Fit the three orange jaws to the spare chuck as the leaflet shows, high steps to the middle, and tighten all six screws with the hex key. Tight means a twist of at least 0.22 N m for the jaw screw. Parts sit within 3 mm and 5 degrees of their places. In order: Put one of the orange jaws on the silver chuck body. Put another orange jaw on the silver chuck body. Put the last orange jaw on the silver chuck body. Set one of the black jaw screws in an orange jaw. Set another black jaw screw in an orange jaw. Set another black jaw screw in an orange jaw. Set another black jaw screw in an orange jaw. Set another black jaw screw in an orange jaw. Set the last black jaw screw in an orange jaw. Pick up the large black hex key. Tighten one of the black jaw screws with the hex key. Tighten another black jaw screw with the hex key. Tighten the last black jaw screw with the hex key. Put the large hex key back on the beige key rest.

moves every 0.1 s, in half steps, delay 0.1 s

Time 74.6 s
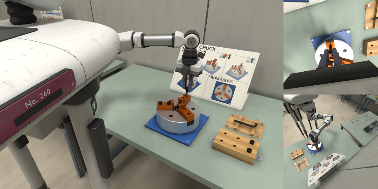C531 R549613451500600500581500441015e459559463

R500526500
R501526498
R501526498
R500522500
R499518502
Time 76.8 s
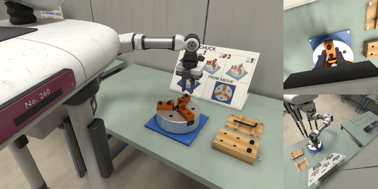C531 R551614448501600500583500445029e462558462

R548516422500468500500
R553522413500466500500e568504476
R554526411500464500500e575530480
R554526411500464500500e575532476
R556526412500464500500
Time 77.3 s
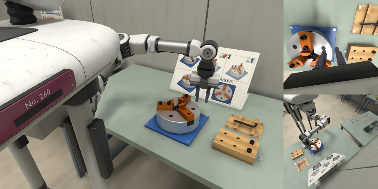C531 R564618426500600500596500472029e480562456

R556526412500464500500
R554526411500464500500
R553526413500464500500
R553524413499464497500
R556524412499464497503
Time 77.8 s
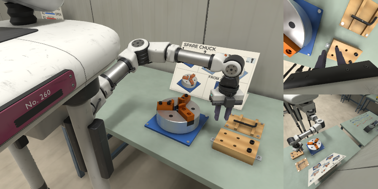C531 R579625403499600500600501505029e500563443

R556524412500464500500
R551524416500466500500
R545520427501470498500
R533516445501478498500
R522510464500486500500
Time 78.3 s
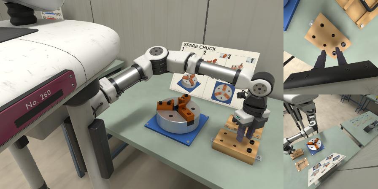C531 R591631383500600500594500533032e513566429

R512506482498492499500
R505502491
hold
hold
hold
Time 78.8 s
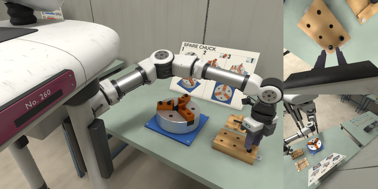C531 R594632377500600500592500539032e516568424

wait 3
R499504502
R499510502500500500496
R501518503
R499522502502500501493
R499524502
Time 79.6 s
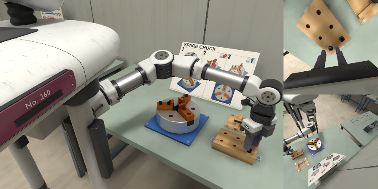C531 R594634378500600500592500539032e516569425

R500520500
R500514500
R500508500
hold
hold
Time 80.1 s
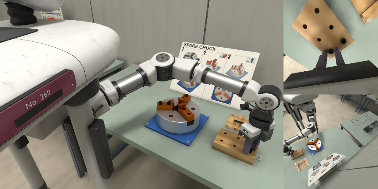C531 R594639378500600500592500539025e517571425

R500500500500500500475
hold
hold
hold
hold
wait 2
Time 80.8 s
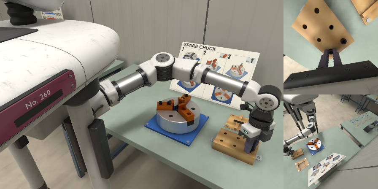C531 R594639378500600500592500539015e517571425

hold
R500486500
R500470500
R502444501
R499426502
R492420507
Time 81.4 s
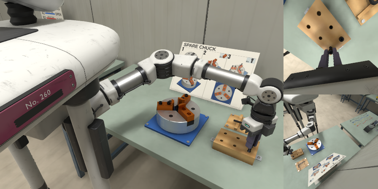C531 R594628378500600500592500539015e516566424

R482424515
R464440532
R442458550
R427474565e434478573
R420482570e425486577
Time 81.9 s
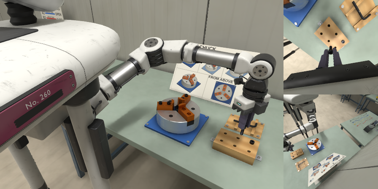C531 R585614386500600501592499539015e508558431

R416484572e424506579
R415484574e420510574
R417486575e413502566
R418488573e409496557
R416494572
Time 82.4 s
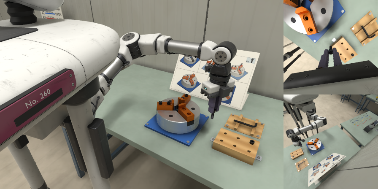C531 R561610408501600500592499539015e482556453

R419500572
R426504567
R437506556
R455506539
R473504524
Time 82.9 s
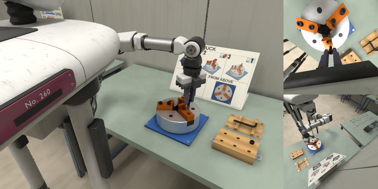C531 R544611423500600500592500539015e463557461

R488502509
hold
R500500500
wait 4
R500502500
R500506500
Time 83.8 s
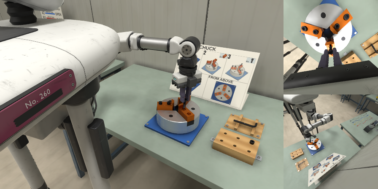C531 R541611425500600500592500539015e458557462

R500512500
R500518500
R500524500
R500526500498500499500e501520507
R499526497
